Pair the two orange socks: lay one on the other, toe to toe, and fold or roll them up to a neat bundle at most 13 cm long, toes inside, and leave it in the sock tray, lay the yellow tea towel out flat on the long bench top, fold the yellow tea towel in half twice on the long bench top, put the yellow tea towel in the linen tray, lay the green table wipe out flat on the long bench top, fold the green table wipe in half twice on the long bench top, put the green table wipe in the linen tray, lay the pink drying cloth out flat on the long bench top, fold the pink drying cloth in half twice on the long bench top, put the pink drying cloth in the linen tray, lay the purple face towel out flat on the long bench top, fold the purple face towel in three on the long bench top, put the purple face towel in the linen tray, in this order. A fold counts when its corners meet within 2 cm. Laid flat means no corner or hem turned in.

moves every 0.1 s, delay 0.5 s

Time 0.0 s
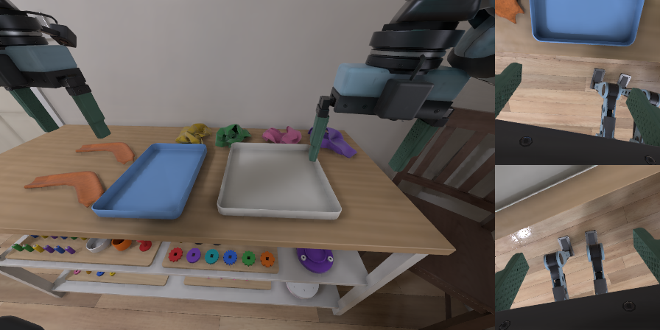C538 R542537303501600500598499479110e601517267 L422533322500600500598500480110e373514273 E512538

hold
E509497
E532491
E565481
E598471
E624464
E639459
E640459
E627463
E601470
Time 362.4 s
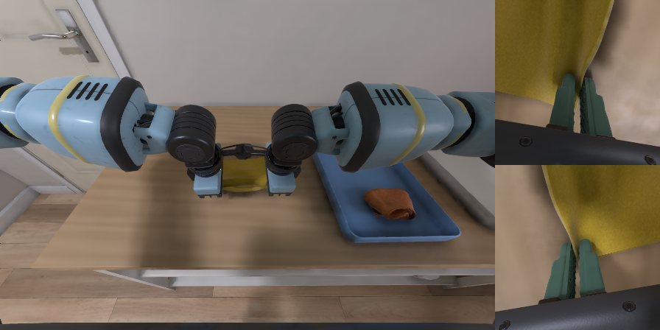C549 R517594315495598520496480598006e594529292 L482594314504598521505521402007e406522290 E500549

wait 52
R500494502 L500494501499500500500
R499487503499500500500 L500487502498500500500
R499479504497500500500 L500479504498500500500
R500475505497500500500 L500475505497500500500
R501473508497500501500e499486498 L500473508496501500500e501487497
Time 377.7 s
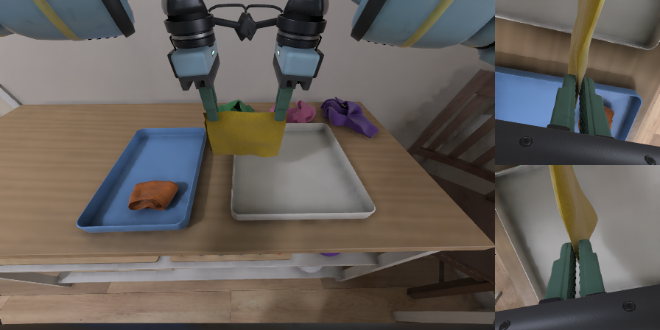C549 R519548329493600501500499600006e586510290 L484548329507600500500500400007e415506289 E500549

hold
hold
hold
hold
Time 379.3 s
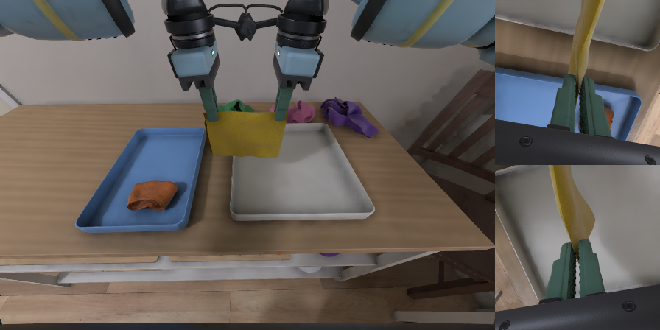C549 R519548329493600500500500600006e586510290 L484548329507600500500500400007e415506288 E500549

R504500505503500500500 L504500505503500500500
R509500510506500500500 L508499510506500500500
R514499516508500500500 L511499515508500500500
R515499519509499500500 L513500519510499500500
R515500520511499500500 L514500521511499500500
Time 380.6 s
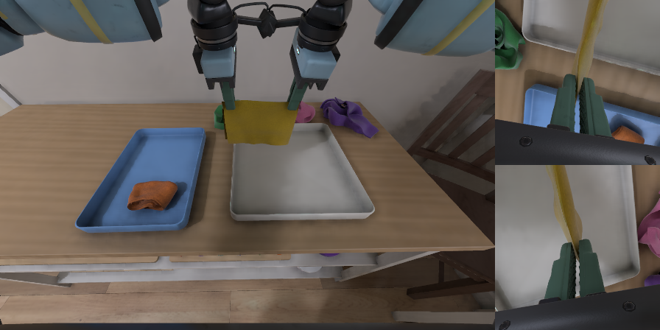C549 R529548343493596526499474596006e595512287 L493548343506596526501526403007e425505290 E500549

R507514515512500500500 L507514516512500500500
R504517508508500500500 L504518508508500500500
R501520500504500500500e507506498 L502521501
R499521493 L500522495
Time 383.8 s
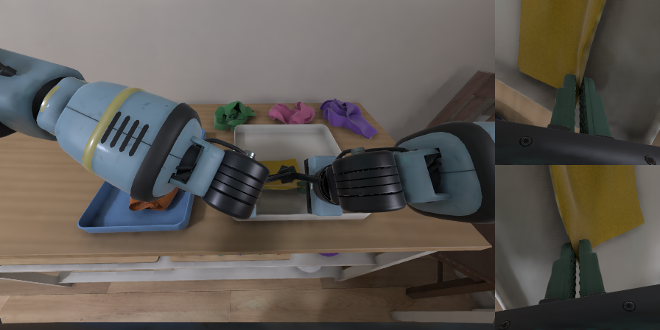C549 R537590311493584553499446584006e616531279 L501590311507584553501554416006e427515294 E500549

R500499497 L500500498
R500499496500500500517 L500499496500500500518
R501498494 L500498494
R501496493500500500511 L499497493500500500511
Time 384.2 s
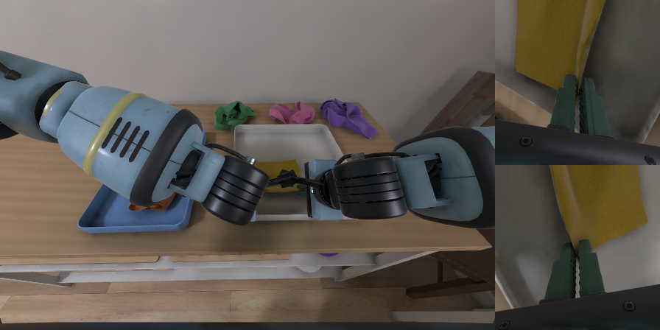C549 R537591310493584553499447585006e616531280 L501591310507584553501553415006e427515294 E500549

R500495494 L499496494
R500495495 L500495496
R501494496 L500494497
R501492497 L500492497
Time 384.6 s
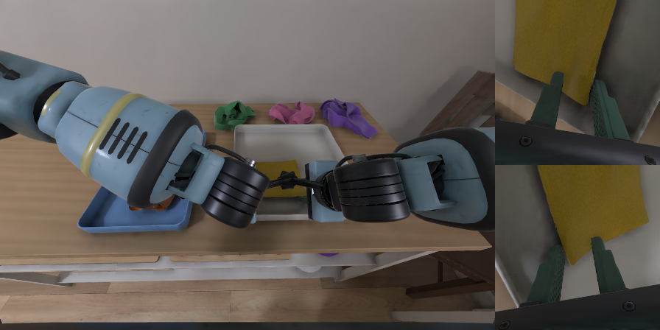C549 R537590309493584553499447585030e616531279 L501590309507584553501553415030e427515294 E500549

R501487498 L500486498
R501482499499500500500 L499481500499500500500
R503480503496500500500 L497480503496500500500
R507480508493500500500 L493480507493500500500
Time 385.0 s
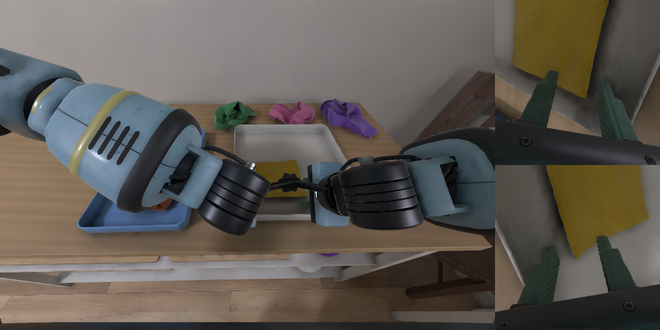C549 R537588306493584553499447584040e617530279 L501588307507584553501553415040e427513294 E500549

R511477513489500500500 L487478511489500500500
R515474515486500500500 L482476514486500500500
R517475516487500501500e508488489 L478477516487500500500e473496490
R519480517489500501500 L476480518489500499500
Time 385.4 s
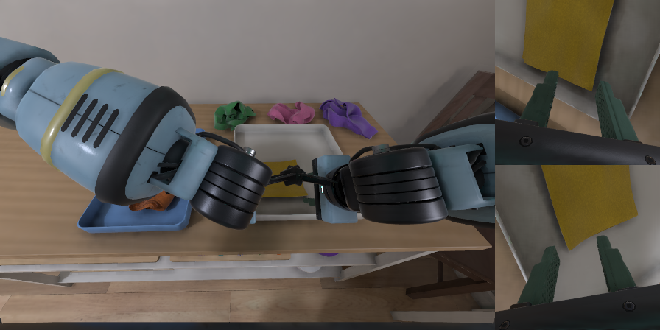C549 R538581306493586551499449586040e618526277 L500581307507586551501551414040e424510292 E500549

R522484516491500501500 L474483520491500499500
R524486516492500501500 L472487521492500499500
R525489515493500501500 L471491521493500499500
R524493513494500501500 L470493521493500499500e481505493
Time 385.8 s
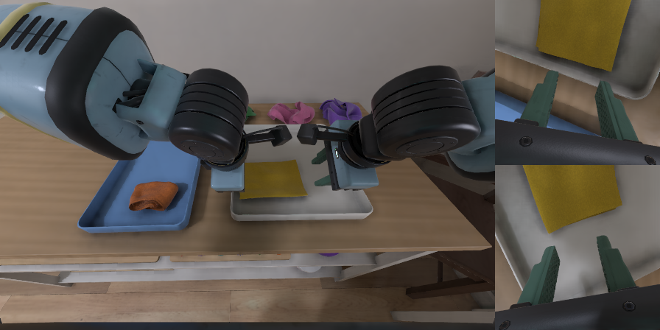C549 R545569313492594533499467594040e622521272 L492570313507594533501533406040e413508288 E500549

R519497509495500501500 L476496517495500499500
R512499506497500501500 L484498511497500499500
R506500503 L493500505
L498499502
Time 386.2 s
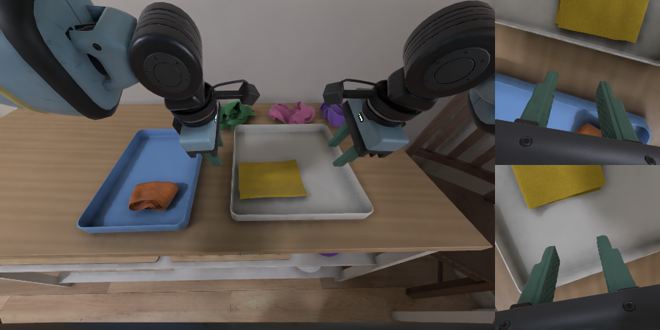C549 R554564319490597523500477597040e625521269 L481565321508597523502523403040e403510285 E500549

hold
L500500500
B501500500
B510502500
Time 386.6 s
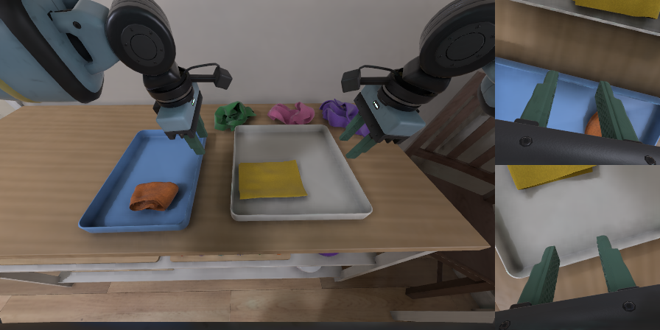C549 R560563322489598518500482598040e626522268 L474564326510598518502517402040e399512284 E500549

B524504501
B535506501
B536507502
R500501501499500500500 B527505501
hold
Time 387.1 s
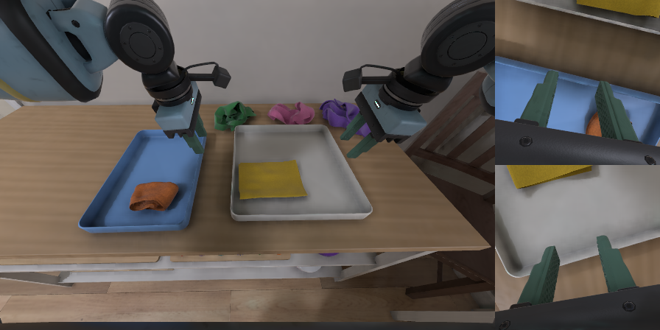C549 R560563322489598518500482598040e626522269 L474564327510598518502518402040e398512285 E500549

hold
hold
hold
hold
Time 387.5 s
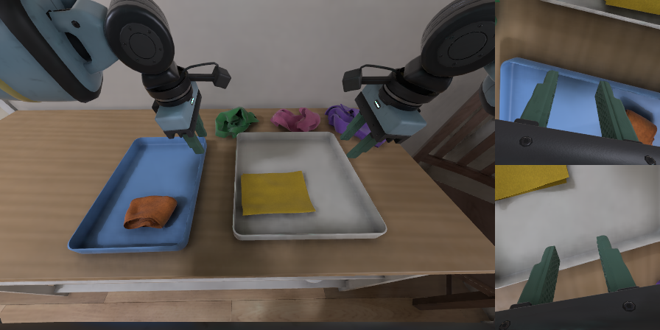C550 R560564322489598518500482598040e626522268 L474565326510598517502517402040e398512284 E500549

hold
hold
hold
R500500500
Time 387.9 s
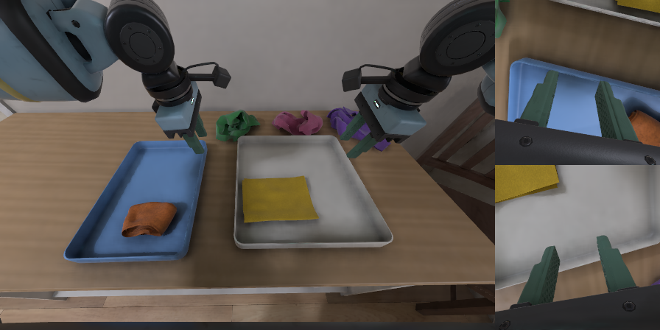C549 R560563322489598518500482598040e626522268 L474564327510598518502518402040e399512284 E500549

hold
R498500503501499500500 L499500500
R493500512504497500500 L494499499501500500500
R487501522506495501500 L489499499502500500500
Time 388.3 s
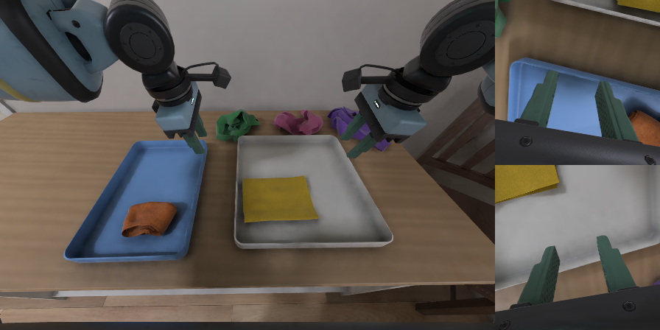C549 R560563322489598518500482598040e626522268 L474564327510598518502518402040e399512284 E500549

R482500530509492501500 L485498498503500500500
R479499535511491501500 L483497497503500500500
R476499537512490501500e483500516 L482497497503500500500
R474500536513490501504 L482497497503500500500
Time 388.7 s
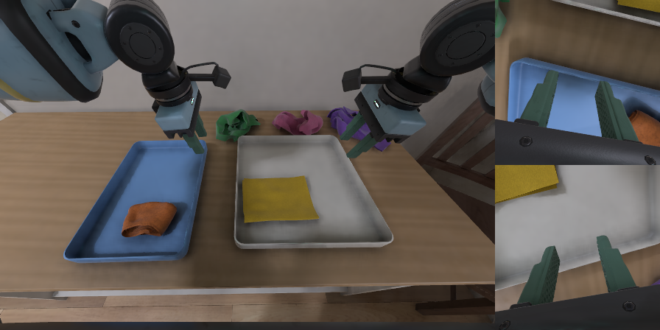C549 R559563323489598519499481598040e625522269 L473564327510598518502518402040e398512283 E500549

R474501535513490501500 L483497497503500500500
R473501534512490501500 L484496497503501500500
R473503533510492501500 L486497497502501500500e488498489
R472506532509493501500 L487497497502500500500
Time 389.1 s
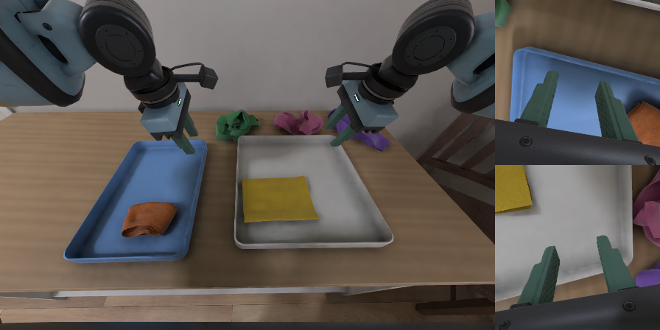C549 R552563337484594530488468594040e619523276 L467563326510597522502522402040e391513279 E500549

R472508532508494501500 L487497497503499500500
R471511531508494501500 L488497497503500500500
R470513529508494501500e475508514 L489497498503500500500
R471515528507494501500 L490497498502500500500
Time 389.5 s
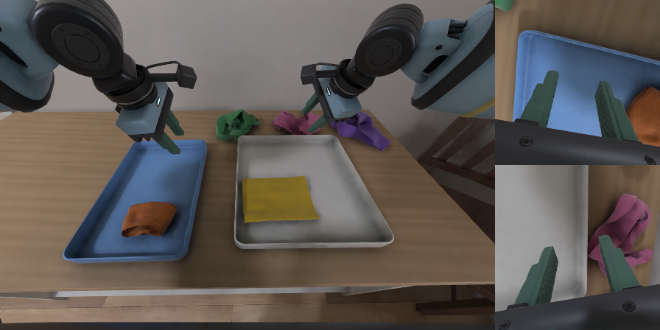C549 R540564352478587543475452584044e610525283 L460562324510596526501527404040e385513274 E500549

R472516527507495501500 L491497497502500501500
R474516525507495501500 L492498497502500501500
R480513518505496501500 L494499498502500500500
R488509512503498500500
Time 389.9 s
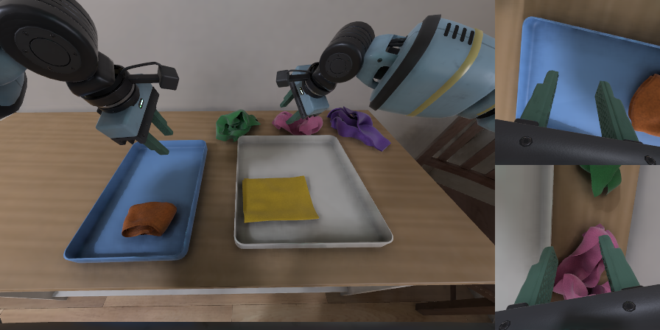C549 R528568366472582551468443575044e600529290 L454561323510595530501530405040e380514270 E500549

R495504505502499500500
L500500500
R501500500
hold
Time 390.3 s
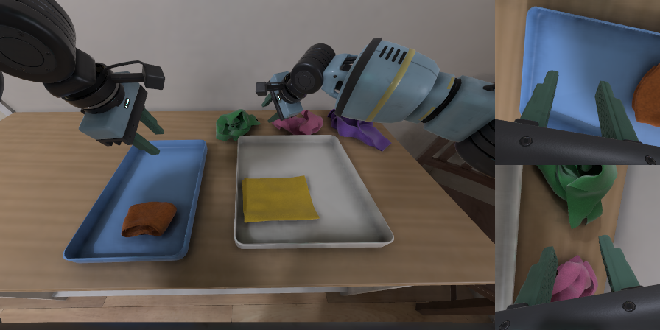C549 R517574377467576555463436567044e589534294 L451559322510594533501534406040e377515267 E500549

R500501501
R499504503
R498507504
R498511506
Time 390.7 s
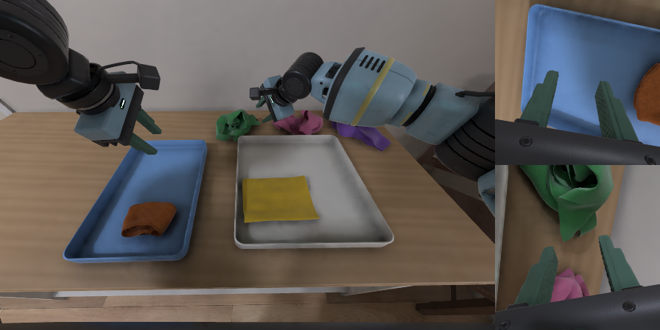C549 R515576379466575557462434565044e588535295 L450559322510593534501534406040e377515267 E500549

R498513507
R497514508
R496513507
R496512507
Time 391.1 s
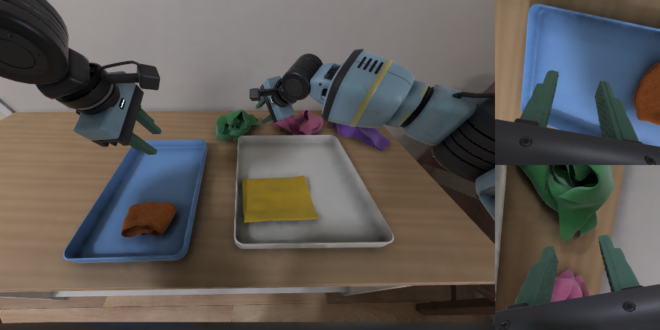C549 R514577380466575557462434565044e587536295 L450559322510593534501534406040e377515267 E500549

R496513507
R495512507e489504502
R494511508
R493508510
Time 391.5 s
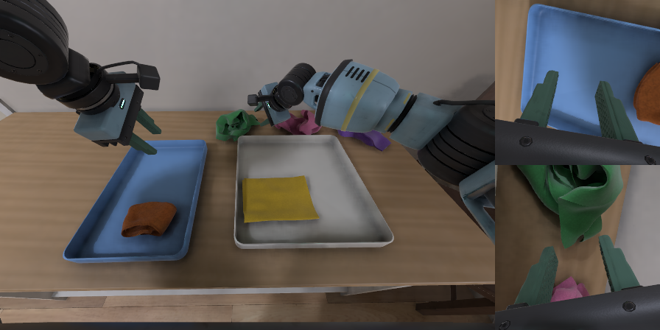C549 R513583383466575557462434565044e583539296 L450559322510593534501534406040e377515267 E500549

R493506511
R495502509
R497499506
R498495504
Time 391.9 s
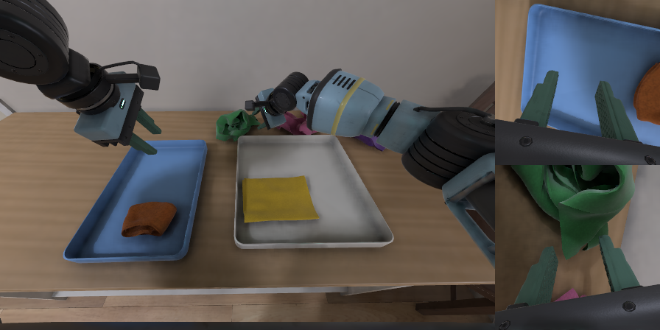C549 R510589387466575557462434565044e578542297 L450559322510593534501534406040e377515267 E500549

R498492502
R499491501
R500491501500500500493
R501491500
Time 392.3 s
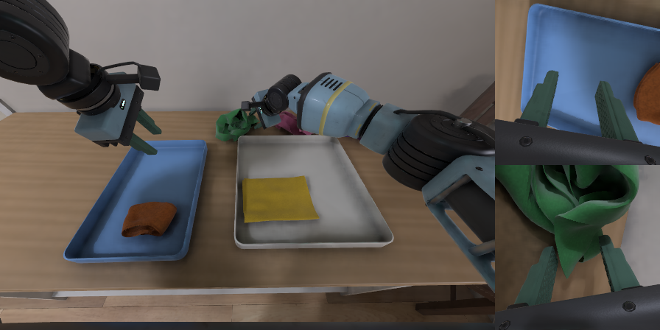C549 R509590390466575557462434565044e572543298 L450559322510594534501534406040e377515267 E500549

R501493500
R501496500
hold
hold
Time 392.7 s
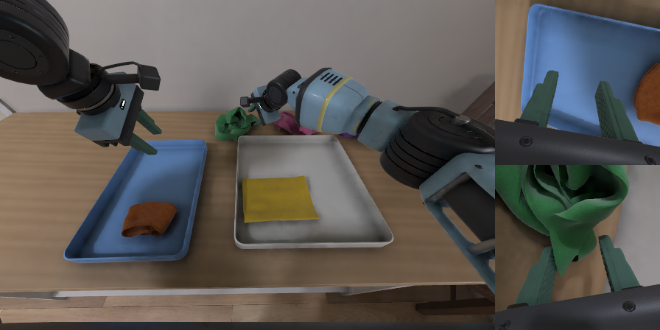C549 R508586391466575557462434565039e571542298 L450559322510593534501534406040e377515267 E500549

hold
hold
R501500499504500502500
R501499499508500504500
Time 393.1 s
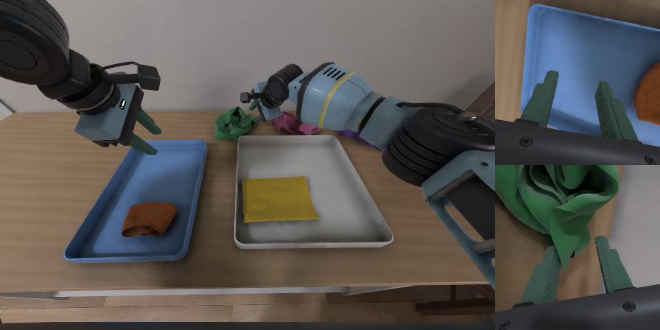C549 R508584391466575557462434565037e571541298 L450559322510593534501534406040e377515267 E500549

R501499499509500505500
R500497500508500506500
R499497501508500506500e514502497
R498496502509500505497
R497496505509500505507
R496497507507500505500
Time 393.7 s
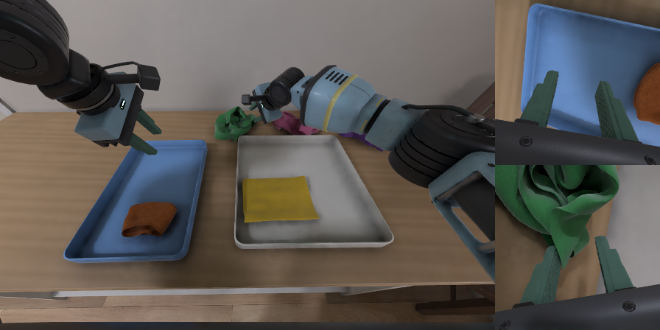C549 R508584390463568563465427559037e577542297 L450559322510593534501534406040e377515267 E500549

R498498505504500503500
hold
R500499500
hold
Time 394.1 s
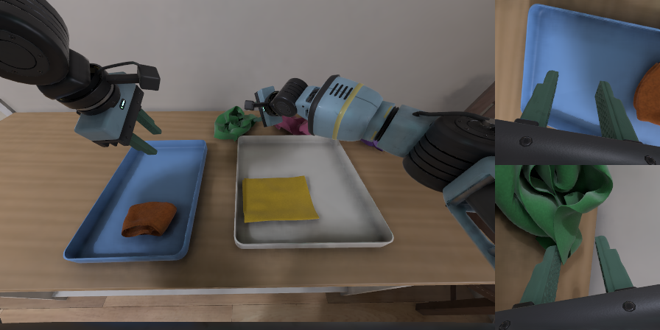C549 R508583391459558570471418550034e582544296 L450559322510593534501534406040e377515267 E500549

hold
hold
hold
hold
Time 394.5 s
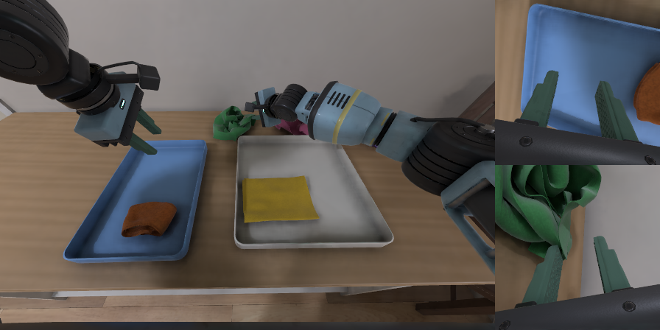C549 R507582393457553573474415546034e582545296 L450559322510593534501534406040e377515267 E500549

R500498500
R500497501
R500498504
R498501506
R496504507
R495506508
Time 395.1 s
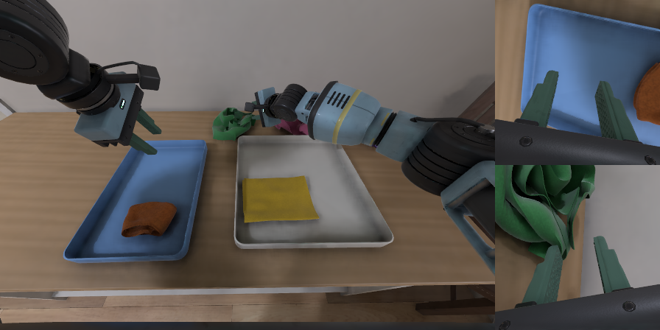C549 R507582393457553573474415546034e582545296 L450559322510593534501534406040e377515267 E500549

R495506509
R495505508
R497503505
hold
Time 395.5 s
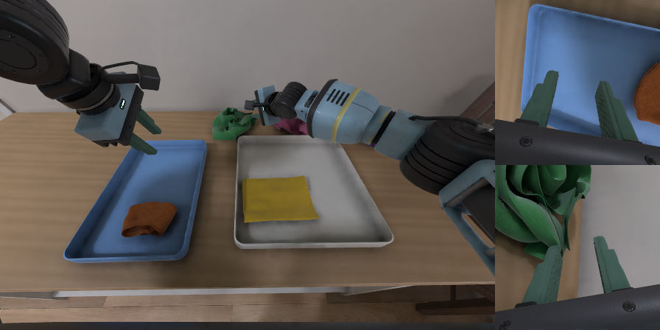C549 R507582394457553573474415546034e579545297 L450559322510593534501534406040e377515267 E500549

hold
hold
hold
hold
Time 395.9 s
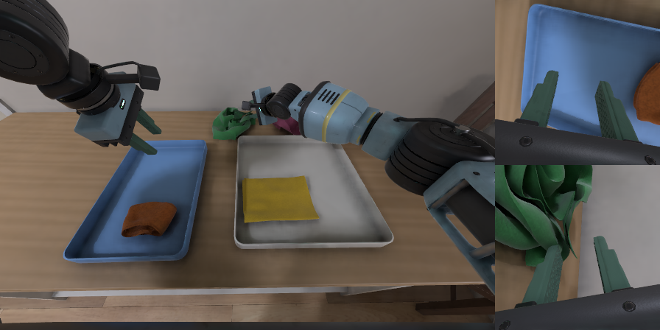C549 R505584398457553573474415546034e574546297 L450559322510594534501534406040e377515267 E500549

hold
R500500499
R503496494
R507490490500501500504
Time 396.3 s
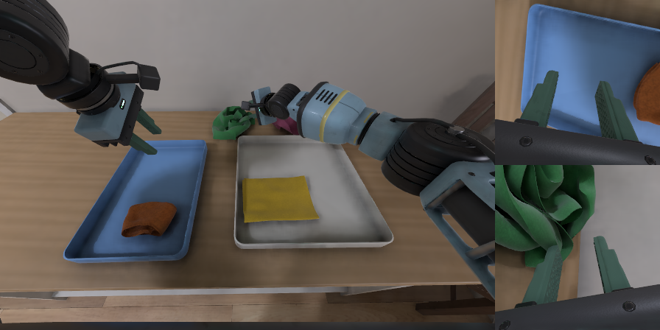C549 R505584398457553573474415546034e574546297 L450559322510593534501534406040e377515267 E500549

R509485488497502498500
R508482487492504496510
R505483489489507495500
R504485491487508495517
R503486493486508495500
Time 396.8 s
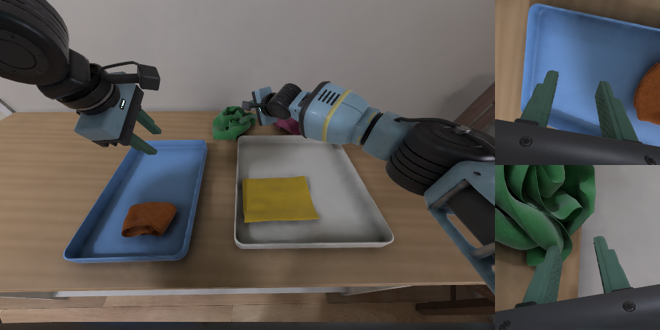C549 R507581395458553573474415547034e578545297 L450559322510593534501534406040e377515267 E500549

R503485494486508494525
R503486495486508494500
R503487496487508494500
R502491497490507495500
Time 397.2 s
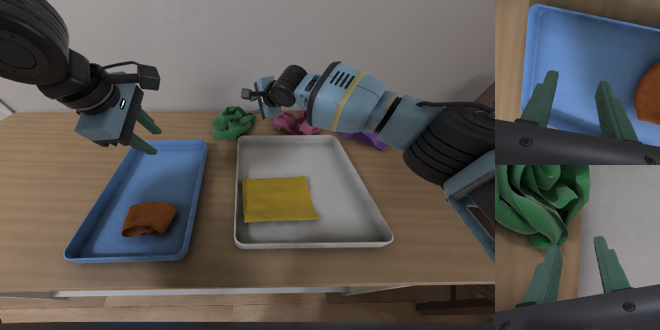C549 R509575391467565568474424560035e578538297 L450559322510593534501534406040e377515267 E500549

R501495498493504497500
R501498499496502498500
hold
hold
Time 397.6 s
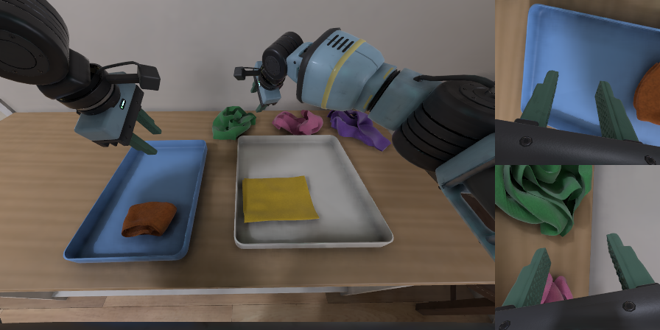C549 R510568388482582555477442578060e567530298 L450559322510594534501534406040e377515267 E500549

hold
B500502500
B500508500
B501515500
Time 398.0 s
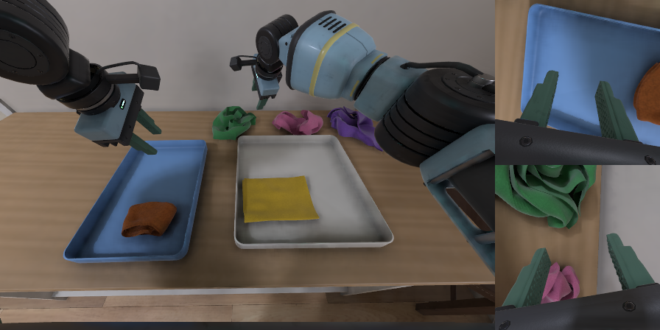C549 R510567388486585551478447582060e561529298 L450559322510593534501534406040e377515267 E500549

B501523500
B501529501
B501531501
B501531500
B501529500
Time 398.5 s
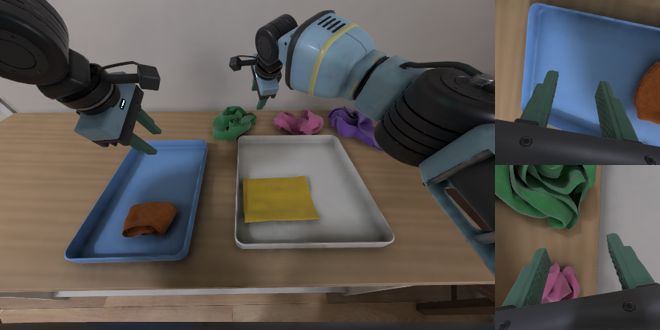C549 R510567388486585551478447582060e559529298 L450559322510594534501534406040e375515267 E500549

B501524500
B501517500
B501509500
hold
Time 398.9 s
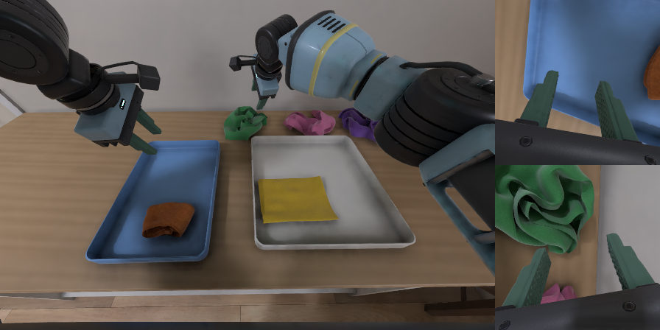C549 R510567388486585551478447582060e560529298 L450559322510593534501534406040e375515267 E500549

hold
hold
hold
hold
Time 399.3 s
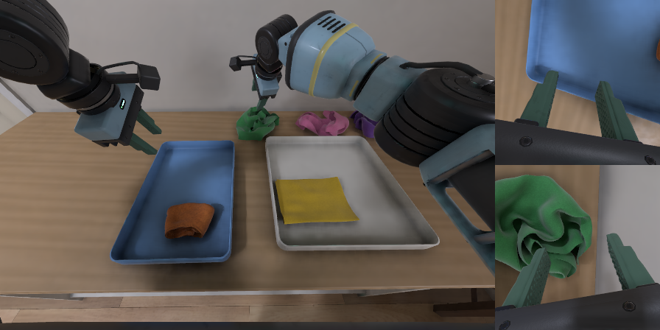C549 R511567388486585551478447582060e561529298 L450559322510593534501534406040e377515267 E500549

hold
hold
R503500500499504503500
R507500500498508506495
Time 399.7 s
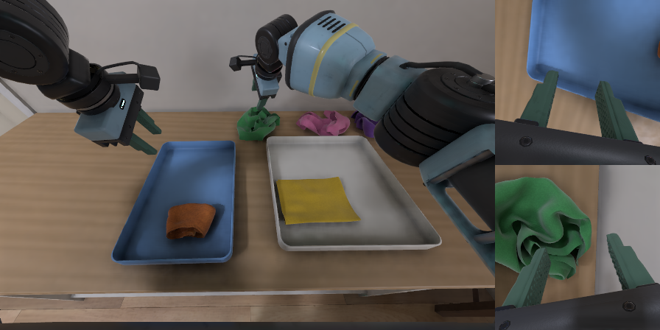C549 R510567388486585551478447582060e561529298 L450559322510593534501534406040e377515267 E500549

R510500501498512509500
R511501501498514510500
R511501501497515511500
R510501500497515512494
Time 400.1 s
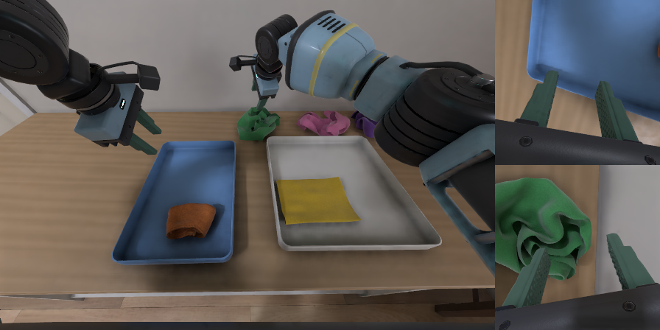C549 R511567388485585551483447583060e562529298 L450559322510593534501534406040e377515267 E500549

R509502501497515512500
R508502502497515511500
R506502502497515511500
R505501502497515511494
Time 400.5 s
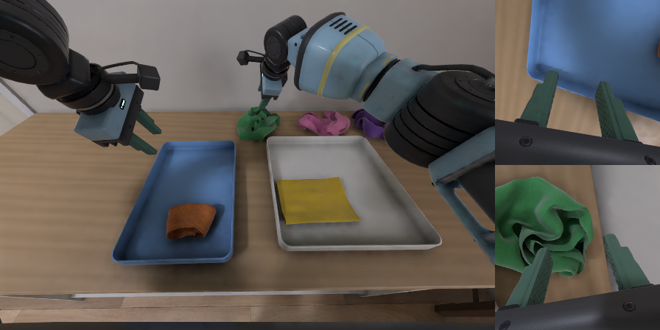C549 R515568388483584551505449586055e567530298 L450559322510593534501534406040e377515267 E500549

R505502502497515511500
R504503503497515512500e506501500
R503503503497515512500
R502503504497515511494
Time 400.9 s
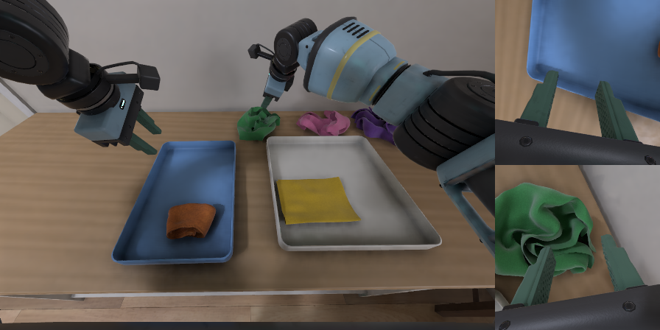C549 R518568388481583552533456584049e571532298 L450559322510593534501534406040e377515267 E500549

R501502504498515511500
R500505504497515511500
R500507505497515511500
R499511507497515511493
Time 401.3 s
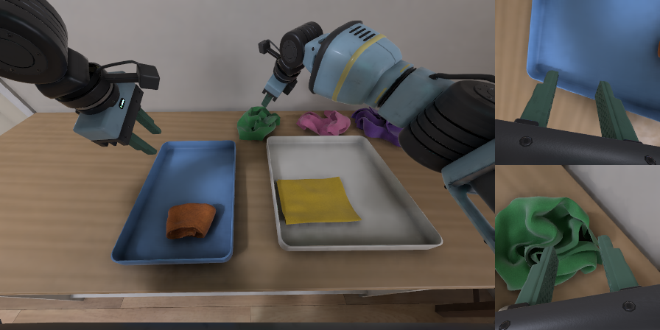C549 R520569389478582553558468575043e573532297 L450559322510594534501534406040e377515267 E500549

R497518509497515512500
R495524510497514511500
R496521509498511508500
R498513507499507505500
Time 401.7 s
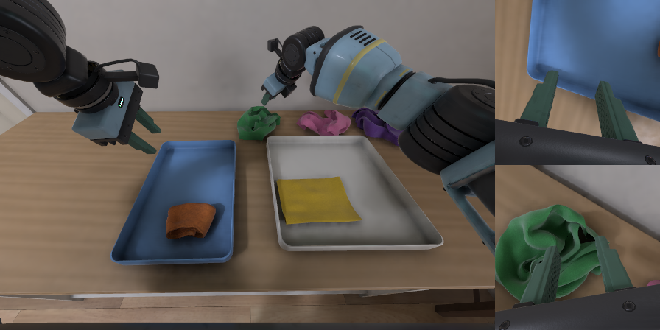C549 R520571391477581554578482560037e573534298 L450559322510593534501534406040e377515267 E500549

R499506503500503503500
hold
hold
hold
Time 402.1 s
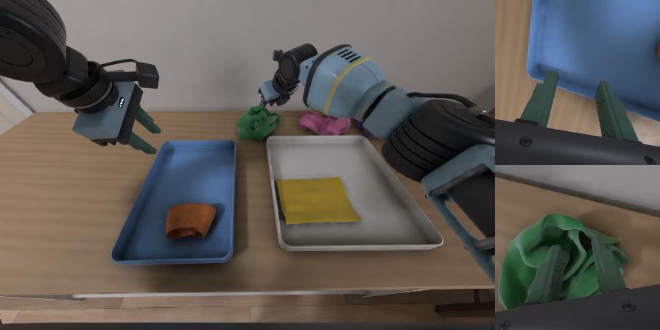C549 R518580395475579556590498543030e569540298 L450559322510594534501534406040e377515266 E500549

R498502502
R497505503
R495508504
R494509505500501500504
